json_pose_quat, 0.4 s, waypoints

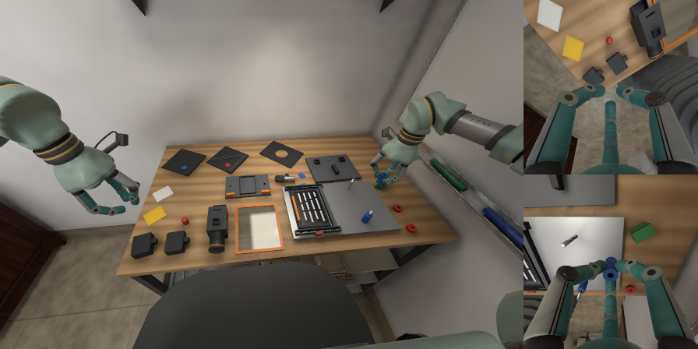R 510 -467 894, 0 1 -100, -50 -87 -1, 16, tips 0 -16 146, 14 8 146, -14 8 146. L 402 284 998, 0 -18 -98, 0 -98 18, 20, tips 0 18 147, 16 -9 147, -15 -9 147. Base. Head -6 46. Camera 105 -9 1365, 69 -7 -72, -10 -100 0
{"right": {"position": [0.510, -0.467, 0.894], "rotation": [0.003, -0.966, 0.257, 0.001], "gripper": 0.016, "thumb": [0.000, -0.016, 0.146], "index": [0.014, 0.008, 0.146], "middle": [-0.014, 0.008, 0.146]}, "left": {"position": [0.402, 0.284, 0.998], "rotation": [0.089, 0.996, 0.001, 0.002], "gripper": 0.020, "thumb": [0.000, 0.018, 0.147], "index": [0.016, -0.009, 0.147], "middle": [-0.015, -0.009, 0.147]}, "base": [0.000, 0.000, 0.000], "head": [-0.100, 0.799]}

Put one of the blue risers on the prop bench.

{"right": {"position": [0.490, -0.532, 0.860], "rotation": [-0.001, -0.967, 0.256, 0.001], "gripper": 0.001, "thumb": [0.000, -0.006, 0.142], "index": [0.002, 0.001, 0.140], "middle": [-0.003, 0.000, 0.140]}, "left": {"position": [0.403, 0.284, 0.998], "index": [0.015, -0.009, 0.147], "middle": [-0.016, -0.009, 0.147]}, "head": [-0.100, 0.796]}
